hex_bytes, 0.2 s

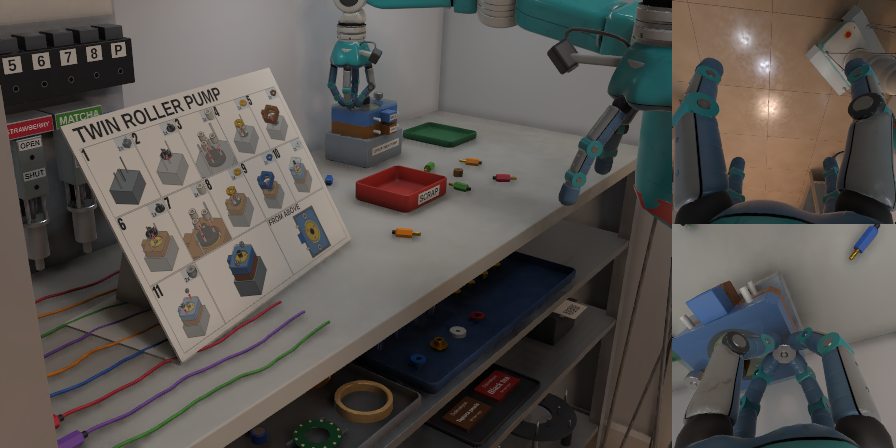R 33 351 1546, 1 100 1, -97 1 24, 14, tips 0 -13 122, 14 0 122, 0 14 122, -13 0 122. L 274 218 630, 0 100 0, -19 0 98, 126, tips 0 73 123, 73 0 123, 0 -73 123, -73 0 123. Base. Camera 484, 0 37 93, 100 -1 0

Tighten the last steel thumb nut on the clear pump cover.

8008008007FD808D1FFFC800800800800800800800800800800800800800800800800800800000800800800800800800800800800800800800800800800
